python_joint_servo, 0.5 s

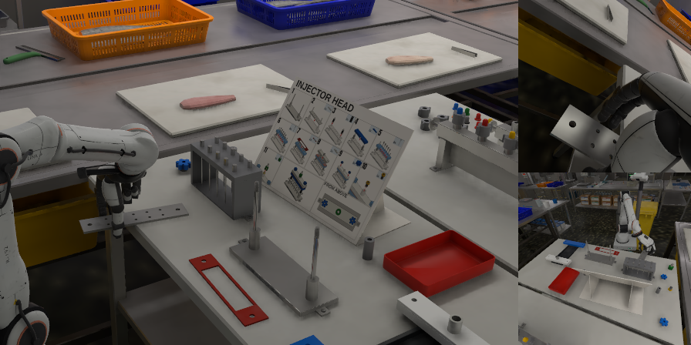R joints -16 -7 121 26 59 -92, 452 247 859, -3 3 -100, 35 94 2, 75, tips 22 18 176, 34 114 178, 9 115 178, -14 57 94, -30 56 84. Torso joints 303. Base. Camera -390 -1099 1811, 62 63 -46, 72 -69 4
arm.servo_j([-0.276, -0.120, 2.114, 0.456, 1.031, -1.601])
arm.gripper.move(0.075)
arm.move_thumb(0.022, 0.018, 0.176)
arm.move_index(0.034, 0.114, 0.178)
arm.move_middle(0.009, 0.115, 0.178)
arm.move_ring(-0.014, 0.057, 0.094)
arm.move_little(-0.030, 0.056, 0.084)
torso.move(0.303)
base.move(0.000, 0.000, 0.000)

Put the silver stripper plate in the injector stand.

arm.servo_j([-0.298, -0.138, 2.131, 0.443, 0.989, -1.576])
arm.gripper.move(0.074)
arm.move_index(0.034, 0.113, 0.178)
